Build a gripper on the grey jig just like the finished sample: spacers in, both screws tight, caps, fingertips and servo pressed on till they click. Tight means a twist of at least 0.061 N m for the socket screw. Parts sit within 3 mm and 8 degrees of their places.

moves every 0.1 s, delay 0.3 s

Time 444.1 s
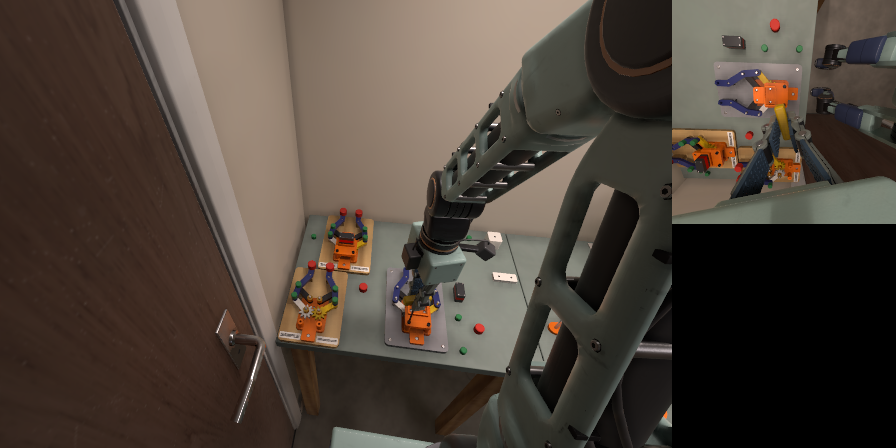C547 R543645336499600500517500402014e541504283

R500502500
hold
hold
R500503500
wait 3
R500504500500506500500
R500504500500518500500
R500503500500526500500
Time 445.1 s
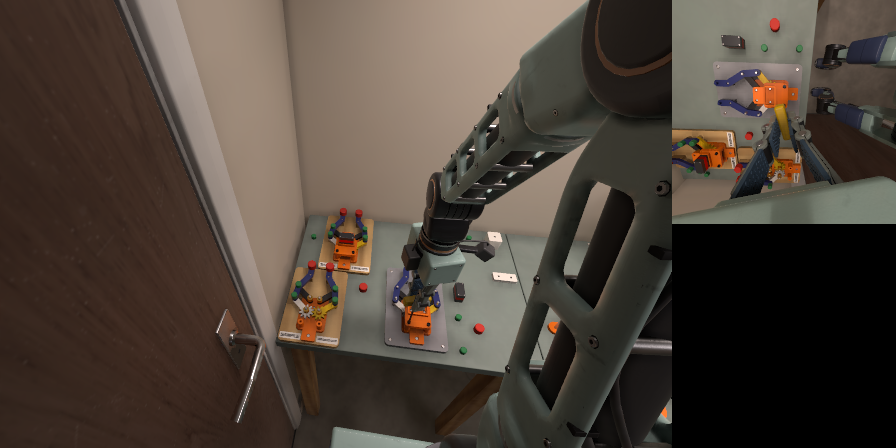C546 R543645336499600500517500402014e541505284

R500503500500530500500
R500504500500530500500
R500504500500530500500
R500503499500530500500
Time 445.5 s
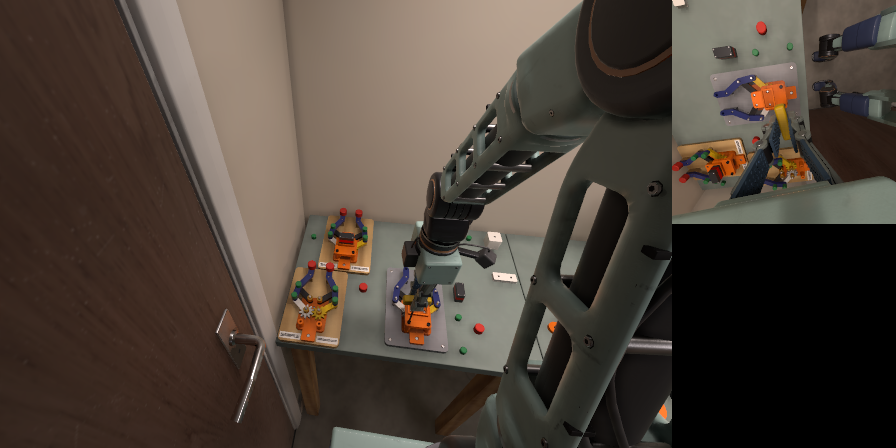C547 R543645336499600500495500400014e540505284

R500503499500530500500
R500504499500529500500
R500504499500529500500
R500504499500530500500
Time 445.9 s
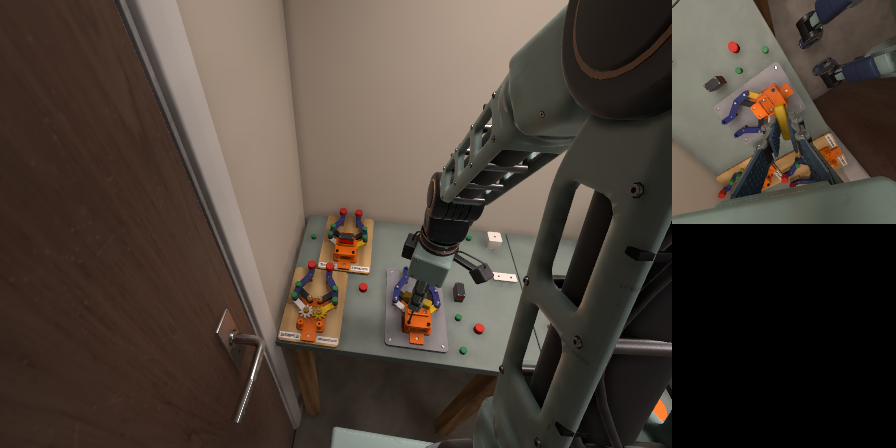C547 R543646336499600500452500412014e538505284

R501503500499530500500
R500503500499529500500
R500504499500530500500
R500504499500529499500
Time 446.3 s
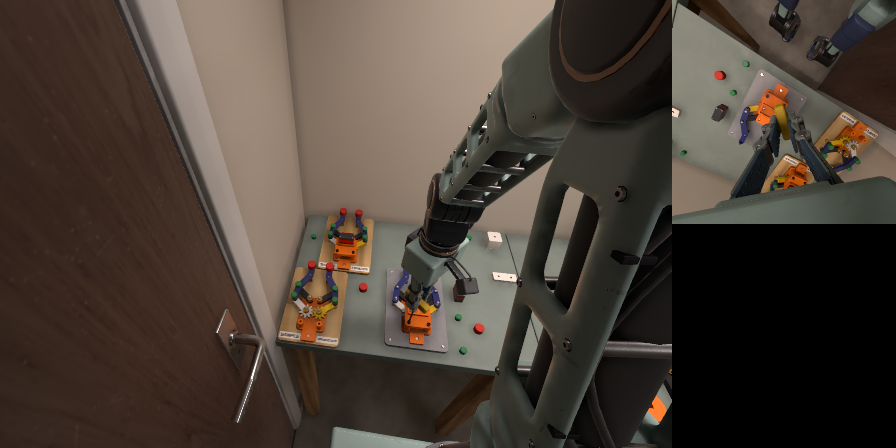C546 R543646336499600501419500441014e536504284

R500504499500530500500
R500504500499529500500
R500503499500529500500
R500503499500530500500
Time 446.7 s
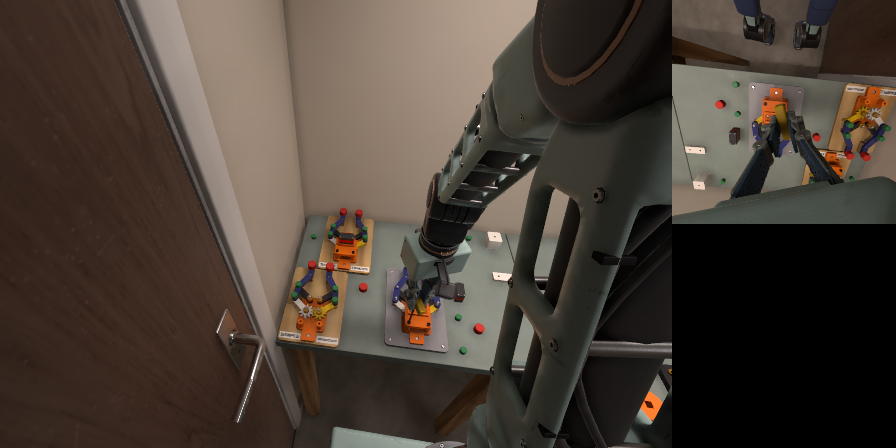C546 R543646336500600501402500481014e534505284

R500504499500530500500
R500504500499530500500
R500504500499529500500
R500503499500530500500
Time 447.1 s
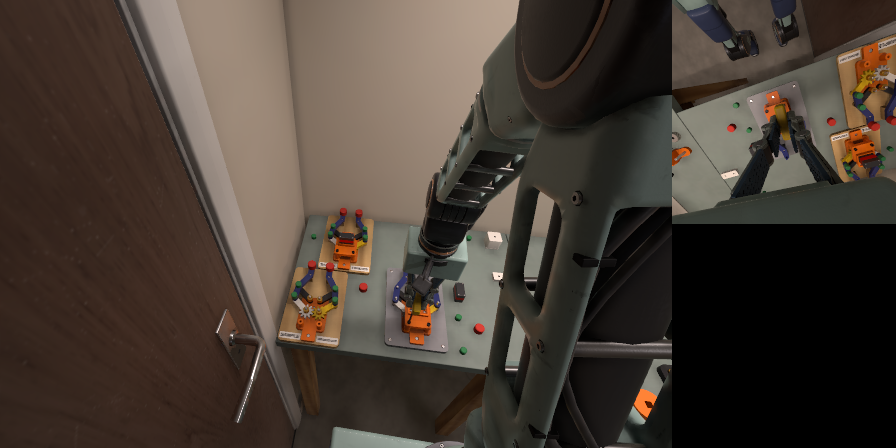C546 R543646336500600501403500524014e532505284

R500503499500530500500
R500503499500529500500
R500504500499530500500
R500504500499530500500
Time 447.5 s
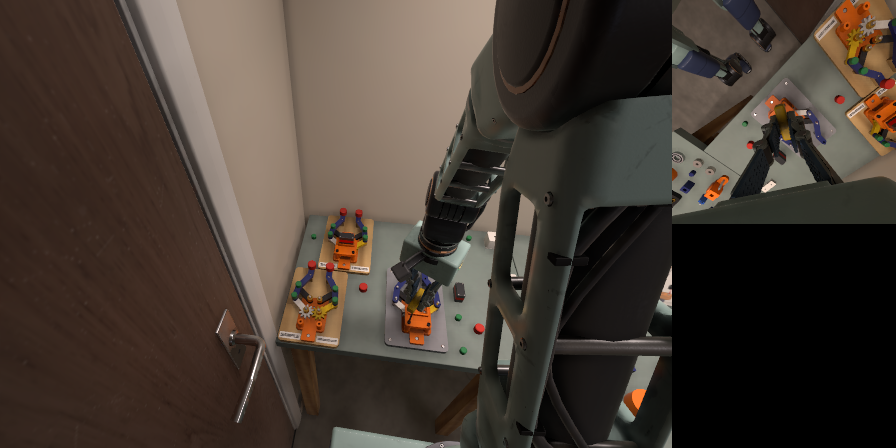C547 R543646336500600501423500564014e530505284

R499504499500530499500
R499503499500530499500
R500503499500529500500
R501503500499530501500
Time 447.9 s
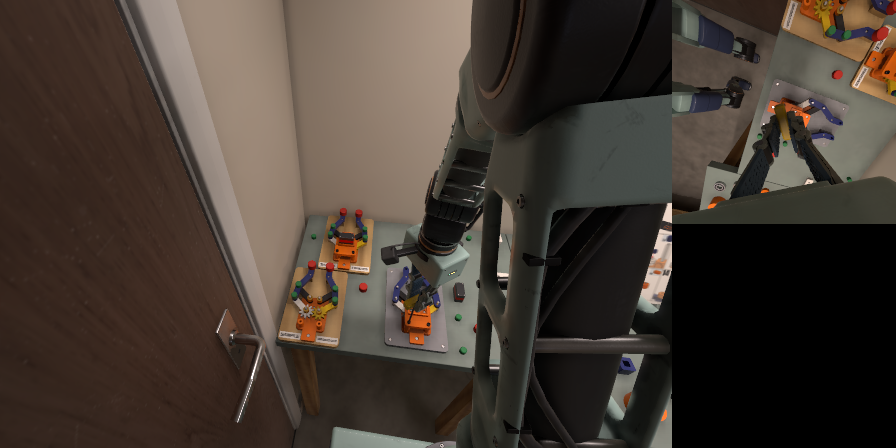C546 R543646336500600500458500591014e527506285

R500504499500530500500
R499504499500530499500
R499503499500529499500
R500503500499530500500
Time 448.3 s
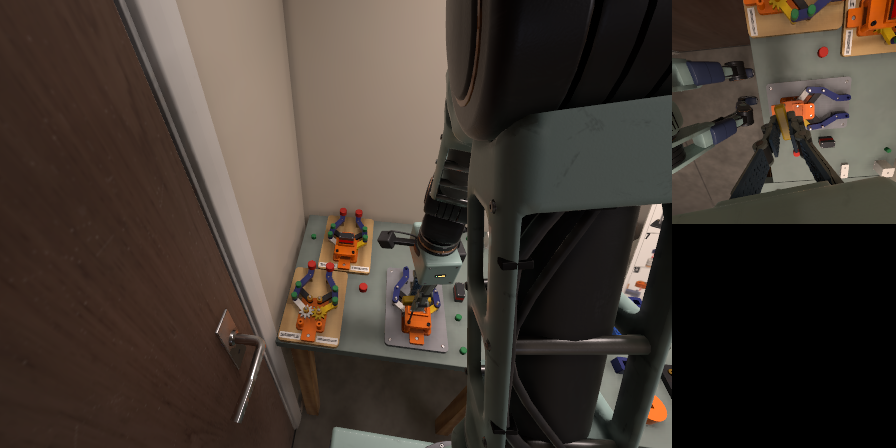C547 R543646336500600500500500600014e524506285

R500504500499530500500
R500503499500525500500
R500503499500517500500
R500503499500512500500
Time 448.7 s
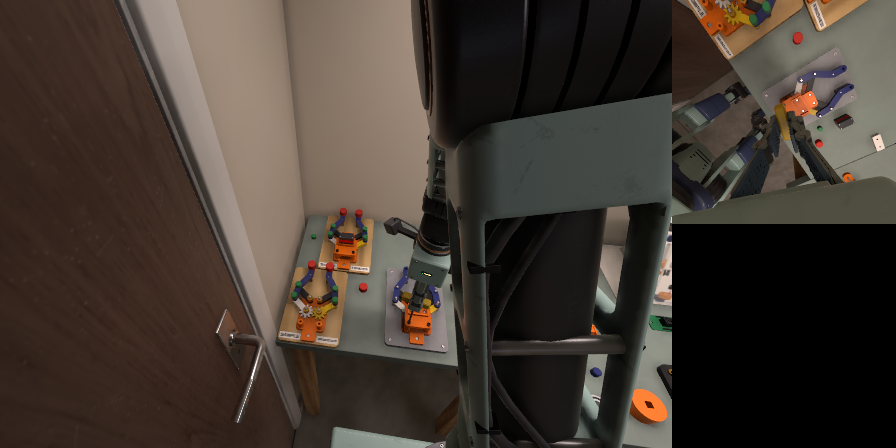C547 R543646336501600500543500590014e521507285

R500502500499510500500
R500503499500510500500
R500503499500510500500
R500503499500510500500
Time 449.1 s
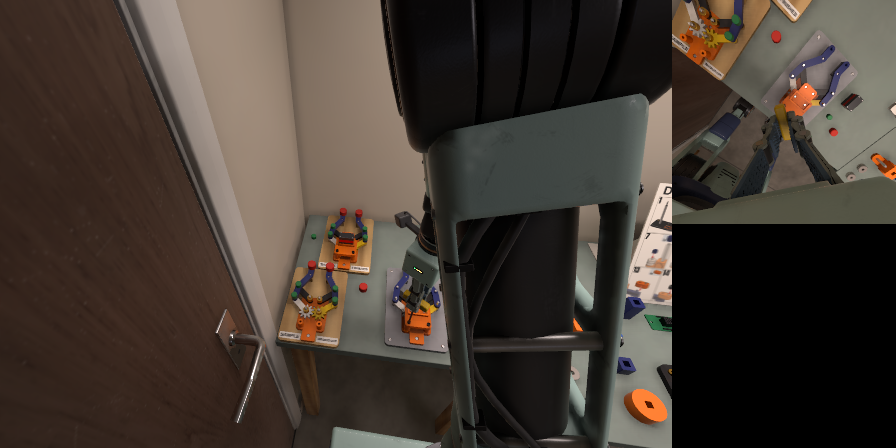C547 R543646336500600500567500574014e518508286

R500503500499510500500
R500503500499510500500
R499504500499510499500
R500500500500499500500
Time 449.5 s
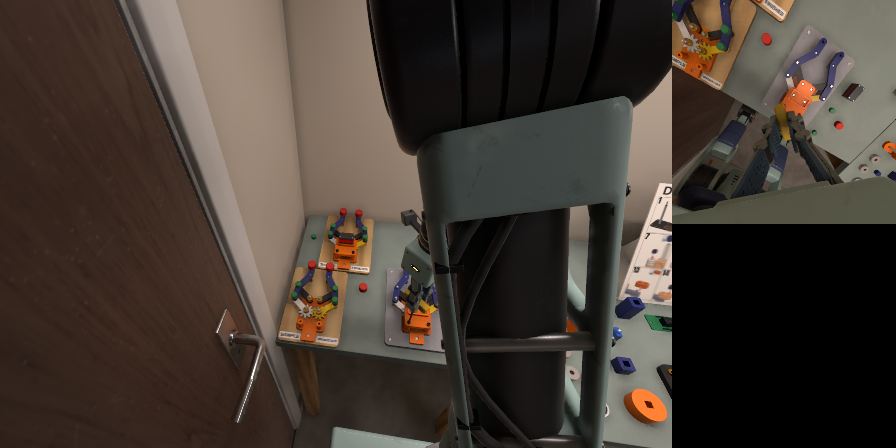C546 R543646336500600500576500565014e517508286

hold
hold
hold
hold
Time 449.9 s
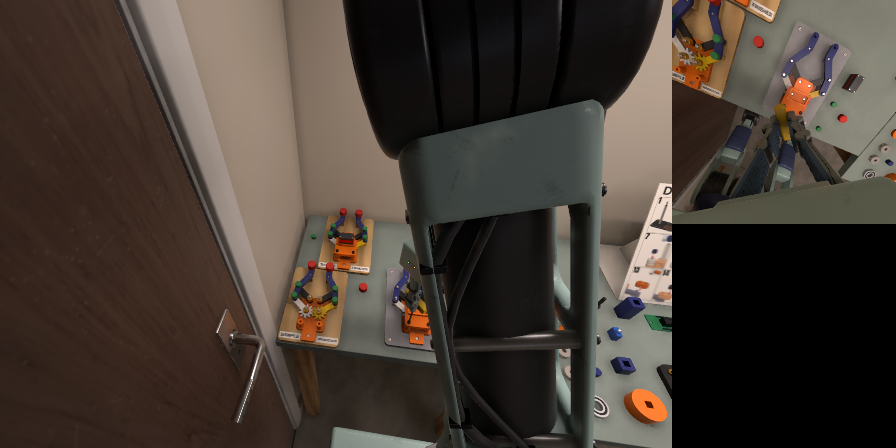C547 R543646336500600499582500557014e516509286

R500500500500501500500
R500500500500502500500
R500500500500503500500
R500500500500503500500
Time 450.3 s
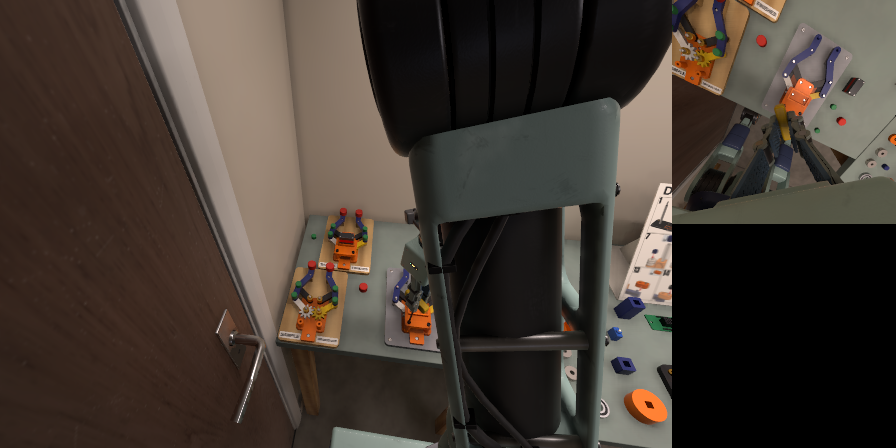C547 R543646336500600500581500559014e516509286

R500500500500503500500
R500500500500503500500
R500500500500503500500
R500500500500500500500
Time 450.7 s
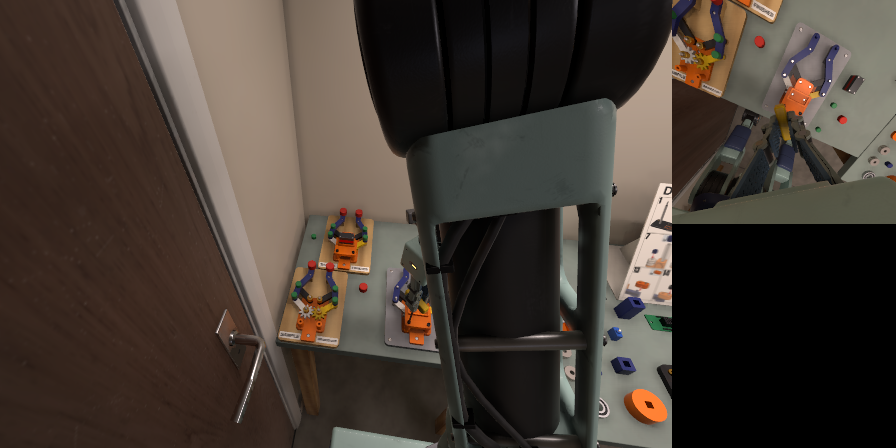C547 R543646336500600500583500556014e516509286

hold
hold
hold
hold
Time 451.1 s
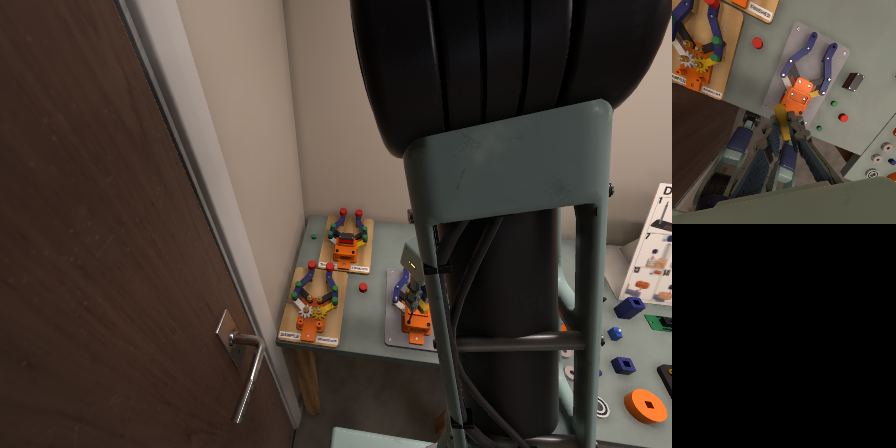C547 R543646336500600500585500553014e516509286

R500500500500499500500
hold
R500500500500498500500
R500500500500497500500
R500500500500497500500
R500499500500498500500
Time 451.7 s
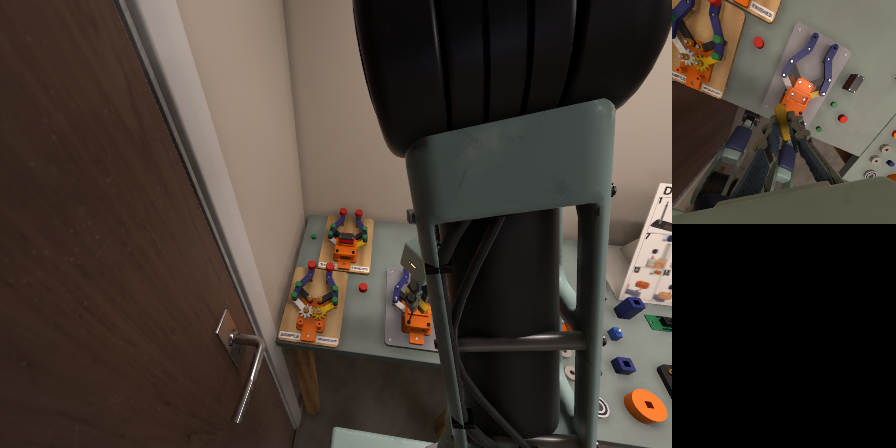C547 R543646336500600500584500555014e516509286

hold
R500498500500499500500
R500498500
R500498500
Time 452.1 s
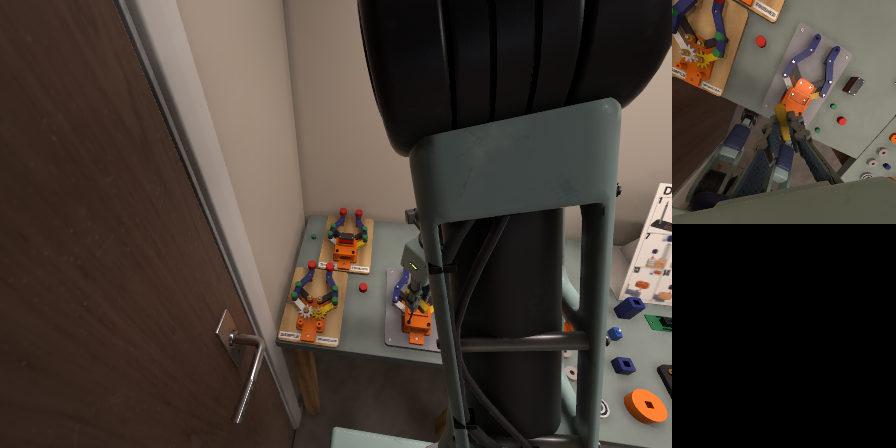C547 R543646336500600500582500558014e517509286

hold
hold
R500499499
hold
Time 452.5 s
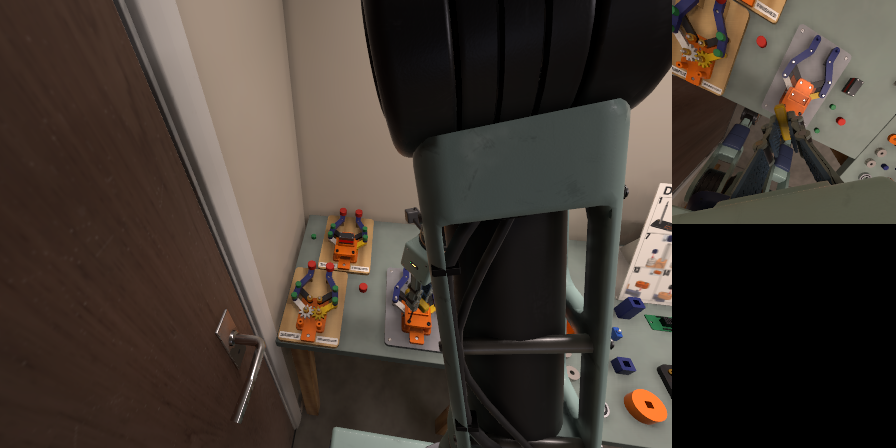C547 R543646336500600500581500559014e517508285

hold
hold
hold
hold
hold
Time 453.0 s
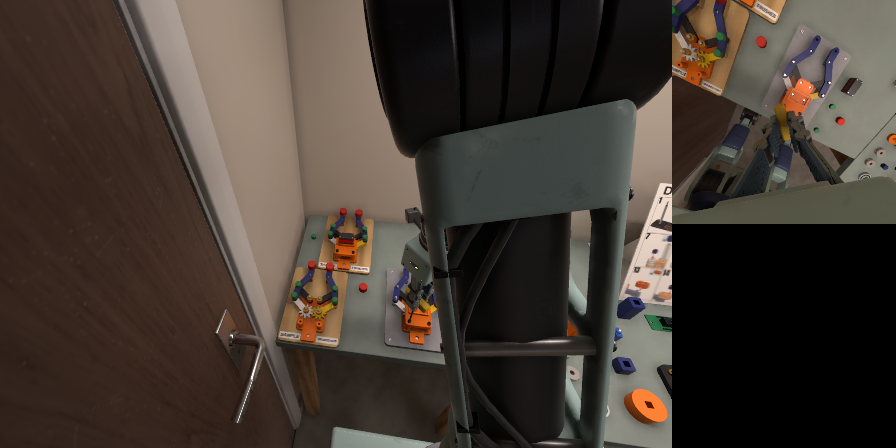C547 R543645336500600500581500559014e517508285

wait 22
R500499500
R500499501
hold
hold
hold
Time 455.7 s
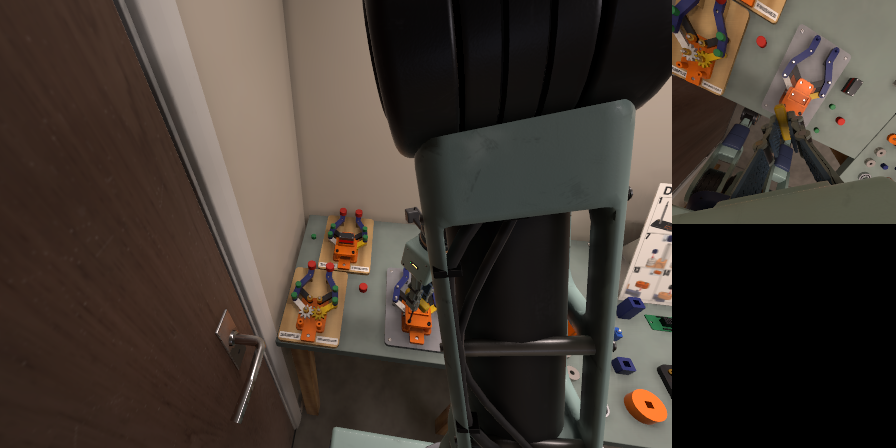C547 R543645336500600500581500559014e517508285

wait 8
R500500500500499500500
hold
R500500500500498500500
R500500500500498500500
R500499500500498500500
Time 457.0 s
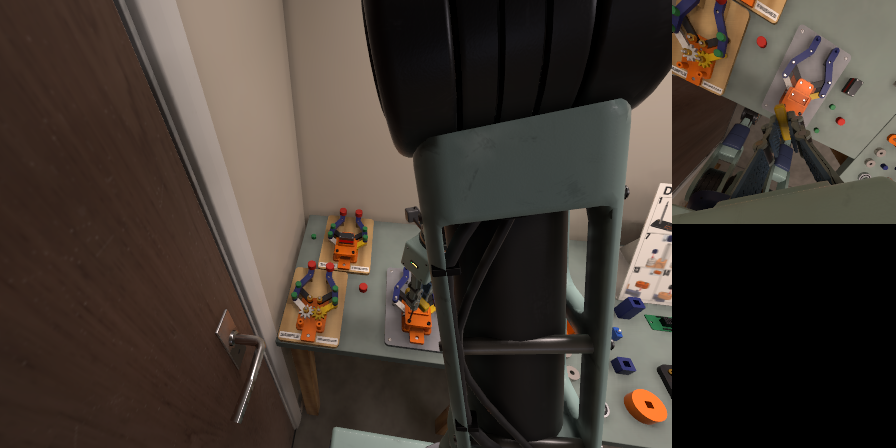C547 R543645336500600500581500559014e517508285

hold
R500500500500498500500
hold
R500500500500498500500
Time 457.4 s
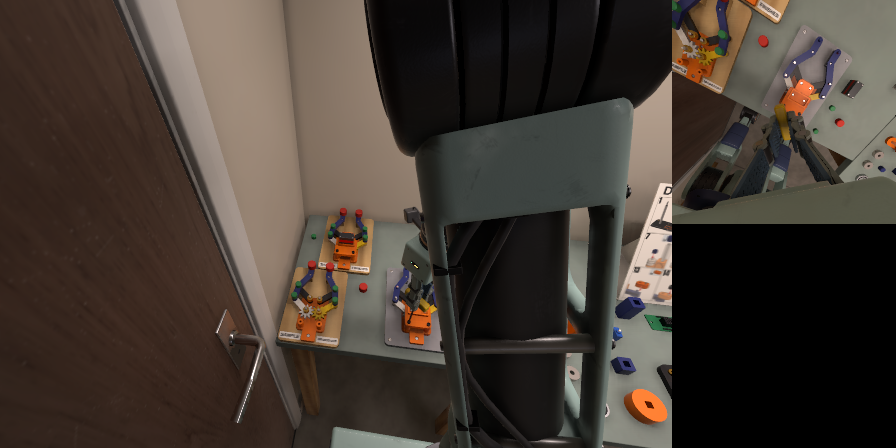C547 R543645336500600500579500561014e517508285

hold
R500500500500499500500
hold
hold
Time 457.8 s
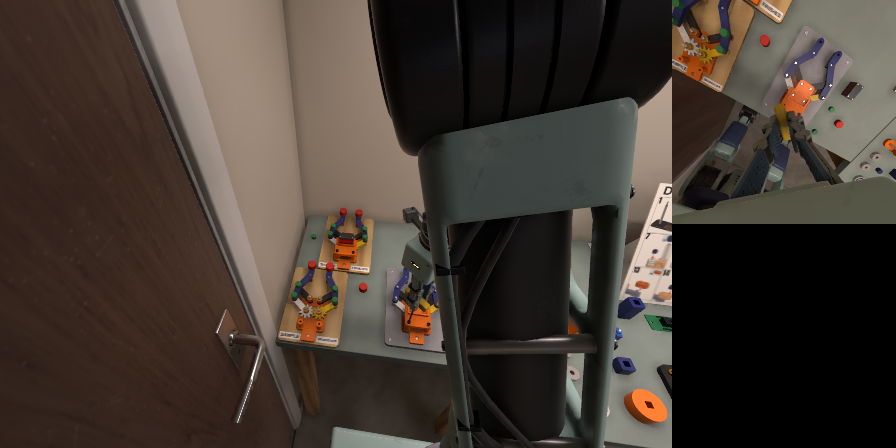C547 R543645336500600500577500563014e517508285

R502498500
R504496500
R508497499
R512499497
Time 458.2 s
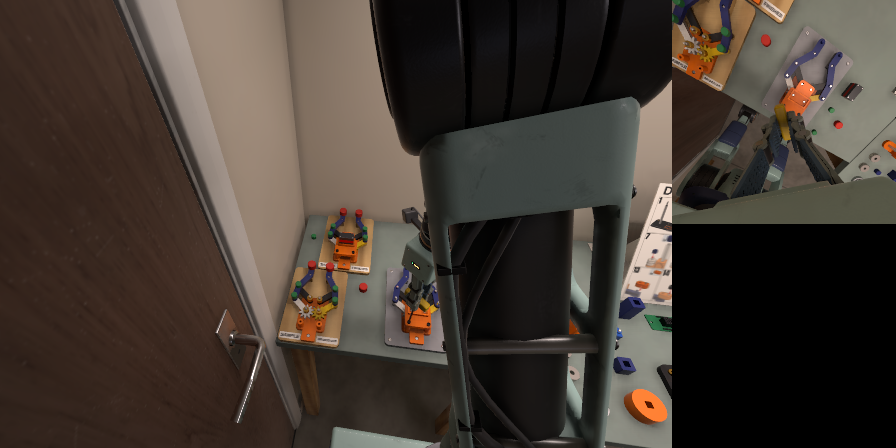C547 R543645336500600500577500564014e517508285

R515500497
R516500497
R514500498
R511500499
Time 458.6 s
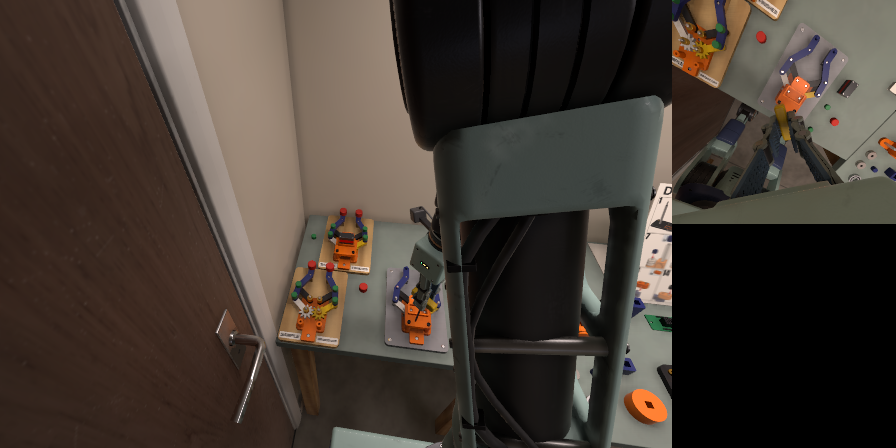C547 R546644335500600500577500564014e519508285

R508500499
R505501499
R503501500
R501500500
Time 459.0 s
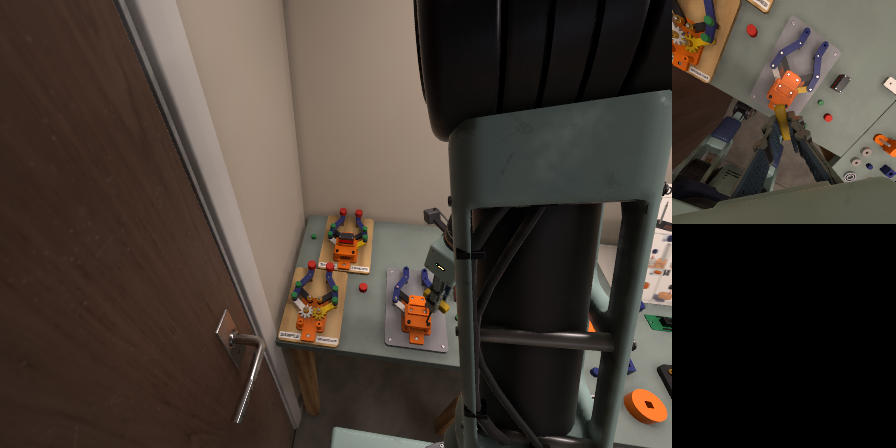C547 R553644335500600500577500564014e522508286

hold
hold
hold
hold
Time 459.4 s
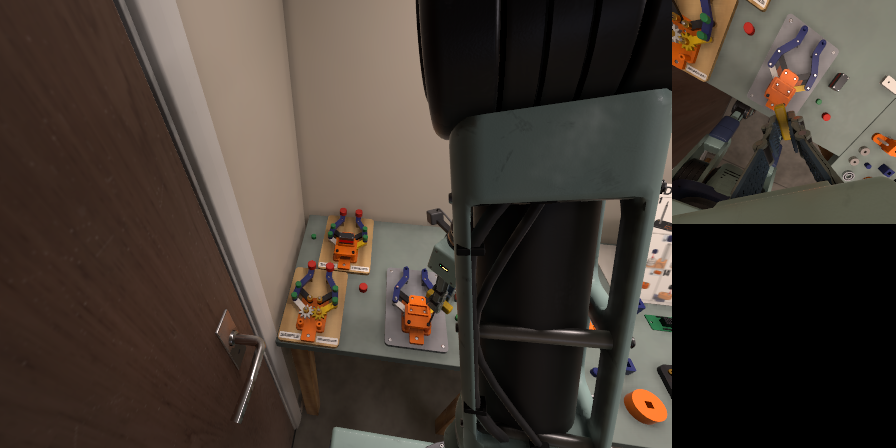C547 R554644334500600500577500564014e522508287

R500500500500499500500
hold
R500501500500498500500
R500501500500497500500
R500501500500496500500
R500501500500495500500
